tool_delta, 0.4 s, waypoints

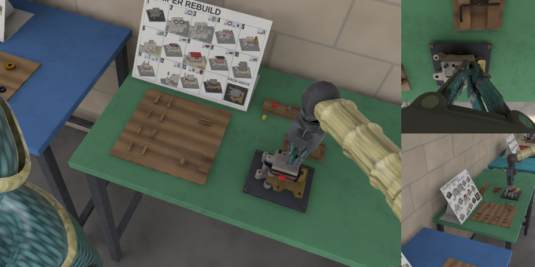R 324 867 615, 1 100 -1, 81 -1 -58, 9. Base. Camera 971, 5 78 62, 100 -7 0

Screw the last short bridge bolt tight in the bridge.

R500495499501500536491 B500500500
